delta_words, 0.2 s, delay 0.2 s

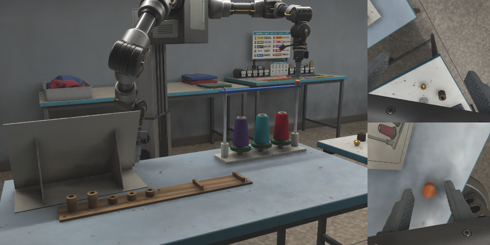R -221 453 1357, -10 99 -14, -83 0 56, 44. L 570 162 1763, 0 100 0, 35 0 94, 110. Camera 485, 0 22 98, 100 2 0

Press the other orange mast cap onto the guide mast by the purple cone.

R right 1 down 13 tipaway 0 L right 0 tipaway 0
